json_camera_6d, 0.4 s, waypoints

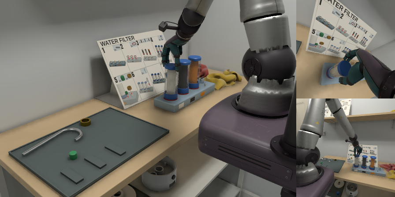R 92 -131 1081, -1 92 39, -41 -36 84, 62, tips 11 7 124, 25 84 125, 7 85 126, -10 43 56, -22 41 51. Base. Camera 484, 0 -92 -39
{"arm": {"position": [0.092, -0.131, 1.081], "rotation": [-0.912, 0.156, -0.379, -0.410, -0.361, 0.838], "gripper": 0.062, "thumb": [0.011, 0.007, 0.124], "index": [0.025, 0.084, 0.125], "middle": [0.007, 0.085, 0.126], "ring": [-0.010, 0.043, 0.056], "little": [-0.022, 0.041, 0.051]}, "base": [0.000, 0.000, 0.000]}

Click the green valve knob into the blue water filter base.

{"arm": {"position": [0.043, -0.125, 1.018], "rotation": [-0.792, 0.236, -0.563, -0.611, -0.315, 0.726], "gripper": 0.068, "thumb": [0.014, 0.005, 0.124], "index": [0.024, 0.089, 0.125], "middle": [0.007, 0.088, 0.126], "ring": [-0.010, 0.039, 0.064], "little": [-0.021, 0.038, 0.058]}, "base": [0.000, 0.000, 0.000]}
